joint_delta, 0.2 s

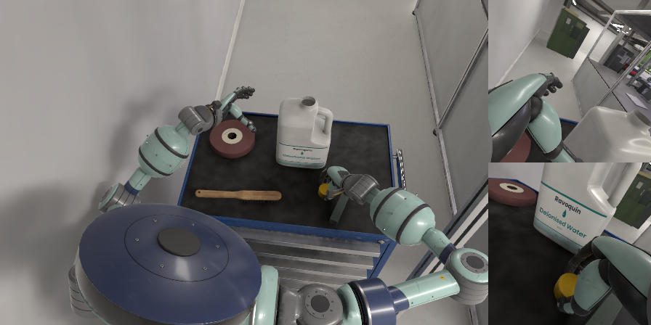R joints 82 72 -95 116 -118 39 -132, 538 -267 21, 4 24 -97, 97 21 9, 39, tips 14 21 124, 21 73 125, 4 76 125, -12 69 122. L joints 58 18 -40 96 43 -59 83, 668 -31 216, 15 -87 -47, -99 -17 0, 96, tips 15 34 108, 21 -128 109, 4 -128 110, -13 -129 106. Torso joints 454. Camera -211 -143 1122, 60 11 -80, 14 -99 -2

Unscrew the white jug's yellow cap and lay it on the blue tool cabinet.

R500500500499500499500485t502515497i500492498m500494499r500500500 L500500500499500500500500t500500500i500499499m500500501r500500500
